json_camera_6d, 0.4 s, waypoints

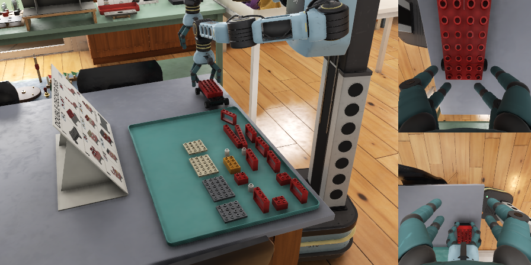R -22 -388 1761, 3 85 52, 95 -18 24, 80, tips 19 -48 131, 19 48 131, -19 48 131, -19 -48 131. L 24 -219 1692, 4 86 52, -96 18 -22, 92, tips 19 53 131, 19 -55 131, -19 -34 133, -19 26 132. Base. Camera 1510, -3 -85 -52
{"right": {"position": [-0.022, -0.388, 1.761], "rotation": [-0.302, -0.486, 0.820, 0.953, -0.184, 0.242], "gripper": 0.080, "thumb": [0.019, -0.048, 0.131], "index": [0.019, 0.048, 0.131], "middle": [-0.019, 0.048, 0.131], "ring": [-0.019, -0.048, 0.131]}, "left": {"position": [0.024, -0.219, 1.692], "rotation": [0.287, 0.484, -0.826, -0.957, 0.184, -0.224], "gripper": 0.092, "thumb": [0.019, 0.053, 0.131], "index": [0.019, -0.055, 0.131], "middle": [-0.019, -0.034, 0.133], "ring": [-0.019, 0.026, 0.132]}, "base": [0.000, 0.000, 0.000]}

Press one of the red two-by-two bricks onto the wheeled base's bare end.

{"right": {"position": [-0.022, -0.387, 1.761], "rotation": [-0.302, -0.487, 0.819, 0.953, -0.184, 0.242], "gripper": 0.080, "thumb": [0.019, -0.048, 0.131], "index": [0.019, 0.049, 0.131], "middle": [-0.019, 0.049, 0.131], "ring": [-0.019, -0.049, 0.131]}, "left": {"position": [0.024, -0.218, 1.692], "rotation": [0.287, 0.485, -0.826, -0.957, 0.184, -0.225], "gripper": 0.084, "thumb": [0.019, 0.051, 0.131], "index": [0.019, -0.050, 0.131], "middle": [-0.019, -0.051, 0.131], "ring": [-0.019, 0.050, 0.131]}, "base": [0.000, 0.000, 0.000]}
